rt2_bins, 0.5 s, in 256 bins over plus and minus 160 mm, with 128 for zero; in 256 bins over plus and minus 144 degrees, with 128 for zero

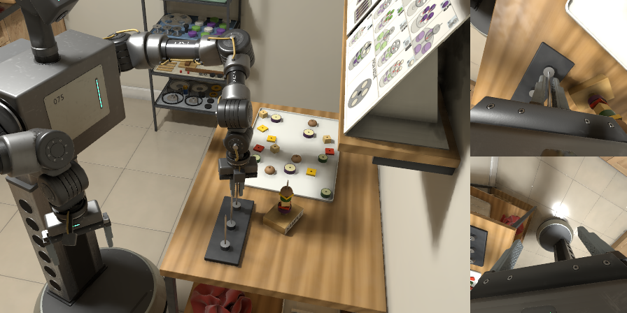R 402 -309 224, 0 0 -100, -57 -82 0, 110. L 550 161 88, 0 0 -100, 81 59 0, 13. Base. Camera 1005 -741 1053, -35 69 -63, 88 48 3

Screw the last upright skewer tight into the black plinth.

0 128 128 128 128 128 128 0 128 128 128 128 128 174 254 128 128 128
